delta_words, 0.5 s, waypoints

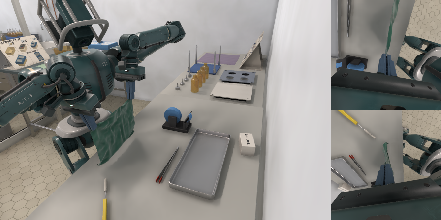R -254 358 578, 10 97 23, -91 0 40, 2. L -158 358 792, -7 98 -17, -91 0 40, 2. Base. Camera 1440, -2 48 88, 100 5 0

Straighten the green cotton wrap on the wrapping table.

R tipaway 0 open 2 L tipaway 0 open 2
